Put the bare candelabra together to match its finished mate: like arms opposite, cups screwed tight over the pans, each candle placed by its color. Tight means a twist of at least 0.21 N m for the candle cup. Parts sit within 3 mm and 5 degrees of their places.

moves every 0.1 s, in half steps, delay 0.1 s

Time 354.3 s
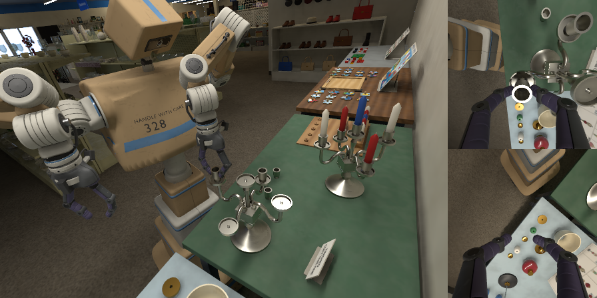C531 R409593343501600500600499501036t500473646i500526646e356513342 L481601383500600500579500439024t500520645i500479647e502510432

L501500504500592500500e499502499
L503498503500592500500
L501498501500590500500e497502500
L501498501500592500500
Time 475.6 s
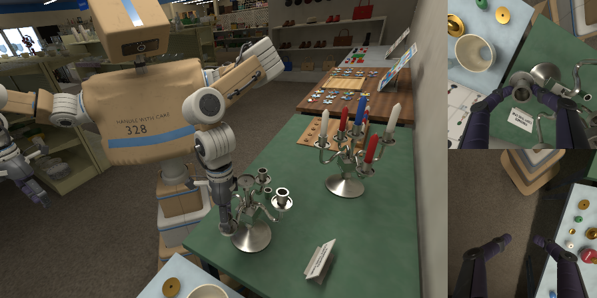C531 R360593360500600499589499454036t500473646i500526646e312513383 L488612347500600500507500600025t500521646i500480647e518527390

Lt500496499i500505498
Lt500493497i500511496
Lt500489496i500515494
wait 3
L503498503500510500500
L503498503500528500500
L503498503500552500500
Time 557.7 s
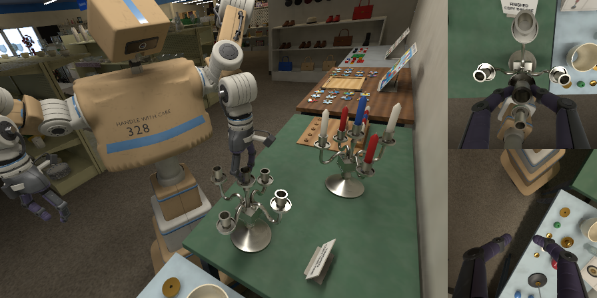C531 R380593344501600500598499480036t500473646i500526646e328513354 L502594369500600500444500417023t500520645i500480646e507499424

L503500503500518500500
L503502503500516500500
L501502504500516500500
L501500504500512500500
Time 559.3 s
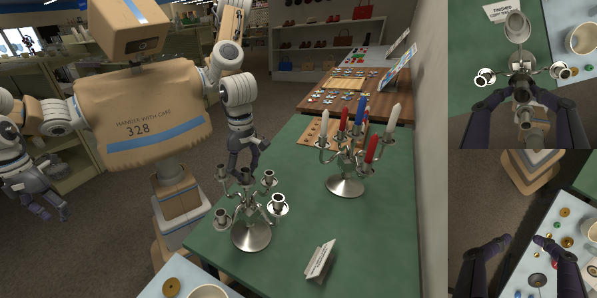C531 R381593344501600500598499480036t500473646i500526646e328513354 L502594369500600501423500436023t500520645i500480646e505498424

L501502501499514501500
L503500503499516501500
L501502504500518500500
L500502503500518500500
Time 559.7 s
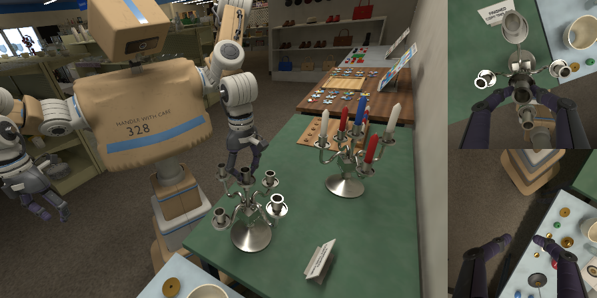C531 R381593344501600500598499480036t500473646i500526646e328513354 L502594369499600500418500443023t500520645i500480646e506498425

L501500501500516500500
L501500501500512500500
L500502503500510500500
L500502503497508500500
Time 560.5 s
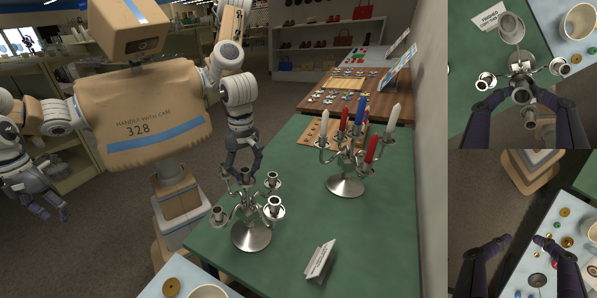C531 R381593344501600500598499480036t500473646i500526646e328513354 L502594369500600500410500456023t500519645i500480646e505498425

L500500503500506500500
L501502501500506500500
L501502501500506500500
L501500504499506501500
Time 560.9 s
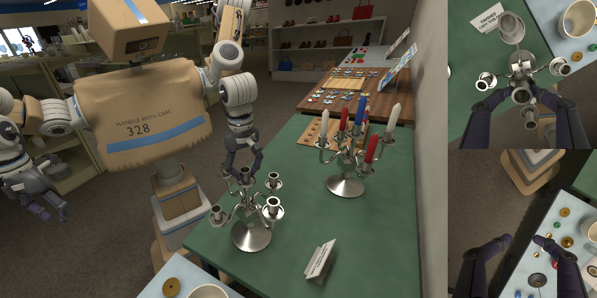C531 R381593344501600500598499480036t500473646i500526646e328513354 L502594369500600501409500459023t500519645i500480646e505498424

L501502504499506501500
L501502501500510500500
L501500501500514500500
L500502503500518500500
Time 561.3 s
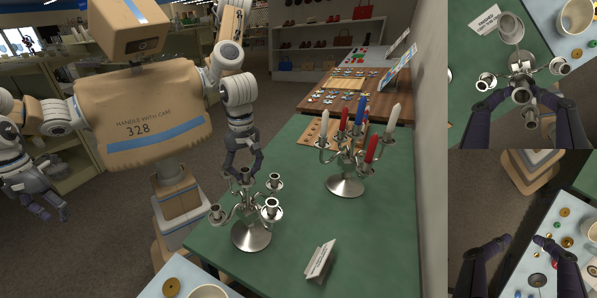C531 R381593344501600500598499480036t500473646i500526646e328513354 L502594369500600501406500465023t500520645i500480646e505498425

L500502503499518499500
L501500501499514499500
L501502501499508501500
L501502501499506501500
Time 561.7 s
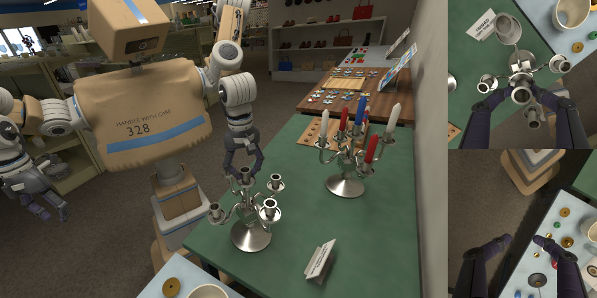C531 R380593344501600500598499480036t500473646i500526646e328513354 L502594369500600500403500474023t500520645i500480646e505498425

L501500501500506500500
L501502501500506500500
L501502501500508500500
L501500501500512500500
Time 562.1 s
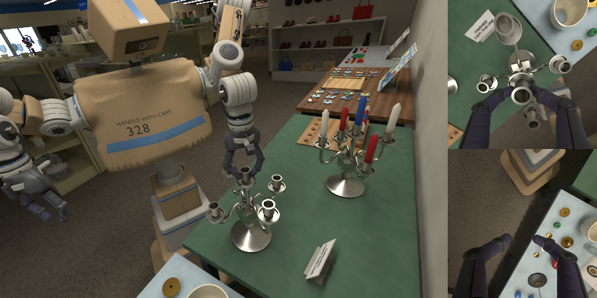C531 R380593344501600500598499480036t500473646i500526646e328513354 L502594369500600500402500478023t500520645i500480646e505498424

L501500501500514500500
hold
hold
hold
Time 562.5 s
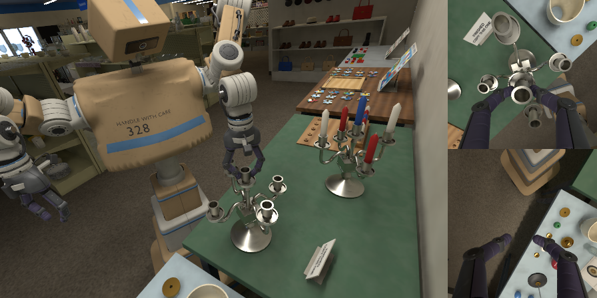C531 R381593344501600500598499480036t500473646i500526646e328513354 L502594369500600501401500485023t500520645i500480646e505498424

hold
L501498501
hold
L501498501499496501500e510508496
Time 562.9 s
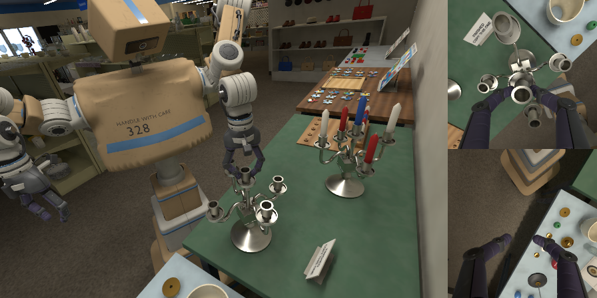C531 R381593344501600500598499480036t500473646i500526646e328513354 L502594369500600501401500486023t500520645i500480646e505498424

L501498501499492501500e514510495
L501496501499488501500e514510495
L501496501500484500500e510510493
L501498501500482500500e510510493
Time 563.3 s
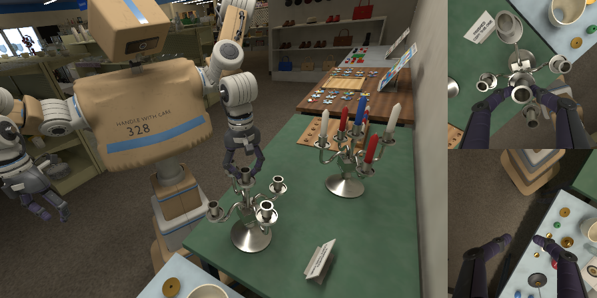C531 R381593344501600500598499480036t500473646i500526646e328513354 L502594369500600500402500480023t500520645i500480646e507499425

L501498501499482499500e510510493
L501498501497482500500e512510495
L501498501499482501500e509510495
L503498503501488501500e505508493
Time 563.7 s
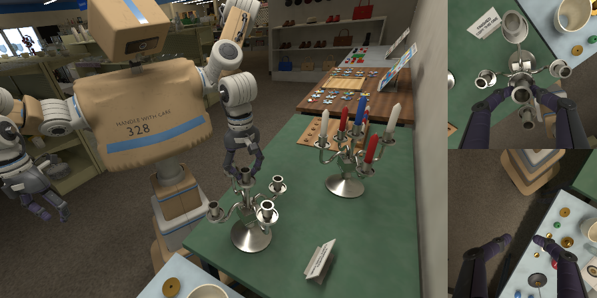C531 R381593344501600500598499480036t500473646i500526646e328513354 L502594369500600500405500468022t500519645i500480646e510501424

hold
L501498504500498500500
hold
hold
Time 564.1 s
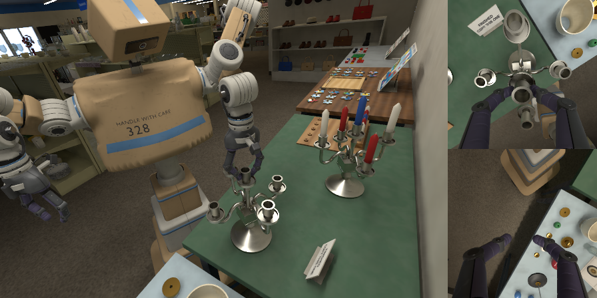C531 R380593344501600500598499480036t500473646i500526646e328513354 L502594369500600500407500465022t500519645i500480646e510501424

hold
hold
L500496503
L500494503e504506496
L500494503500496500500e507508496
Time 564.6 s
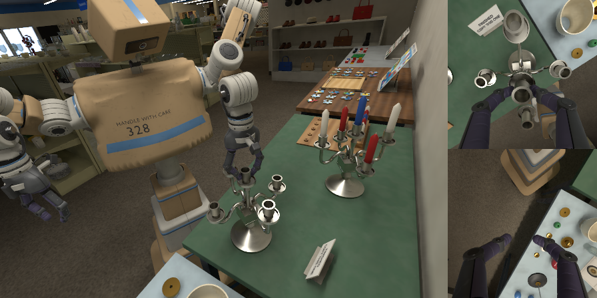C531 R381593344501600500598499480036t500473646i500526646e328513354 L502594369500600500407500464022t500519645i500480646e510501424

L501492504500492500500e507508496
L501492504500488500500e507508496
L500494503500484500500e509510495
L500494503500482500500e509510495
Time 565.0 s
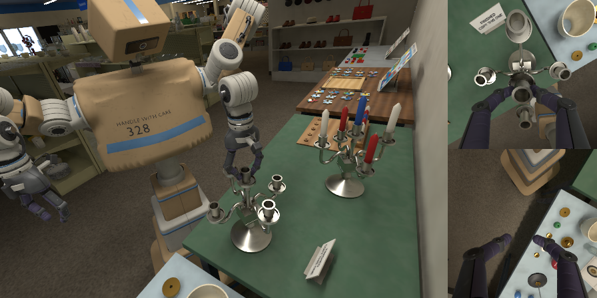C531 R381593344501600500598499480036t500473646i500526646e328513354 L502594369500600501409500459022t500519645i500480646e512502423

L501494504500482500500e507510496
L501494504500482500500e507510496
L501494501500482500500e506510495
L501494501499482501500e507510493
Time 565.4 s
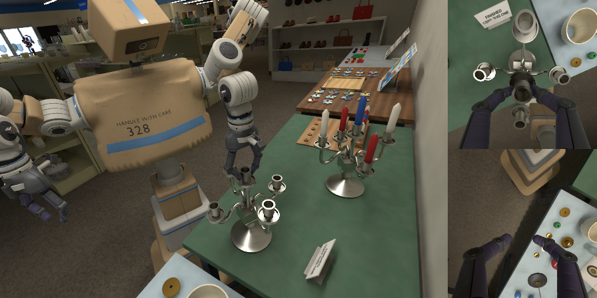C531 R381593344501600500598499480036t500473646i500526646e328513354 L502593369500600501415500448022t500519645i500480646e514504423

L501494501499482501500e506510495
L501494504500488500500e503508495
hold
hold
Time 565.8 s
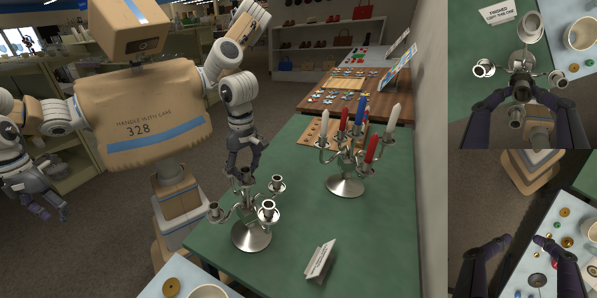C531 R381593344501600500598499480036t500473646i500526646e328513354 L502593369500600500420500440022t500519645i500480646e516506422

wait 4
L501492504
hold
hold
L501490504
hold
hold
L501488504
hold
L501486504
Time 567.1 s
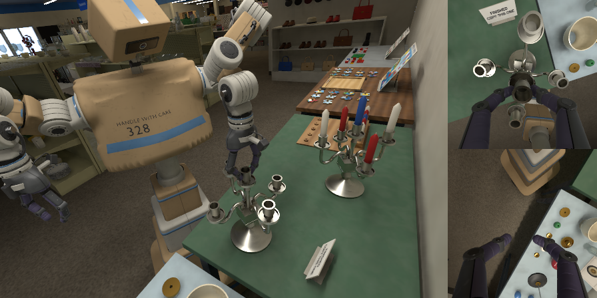C531 R381593344501600500598499480036t500473646i500526646e328513354 L502593369500600501420500440022t500520645i500481646e516506422

hold
L501486504
hold
hold
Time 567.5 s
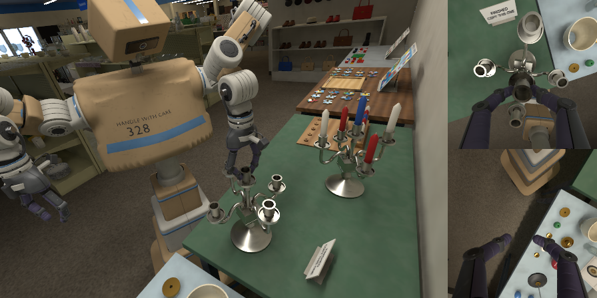C531 R381593344501600500598499480036t500473646i500526646e328513354 L502593369500600501420500440022t500520645i500481646e516506423

hold
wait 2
R508498503501502499500
R517498504504506496500t500499500i500501500
R532498506509512492500
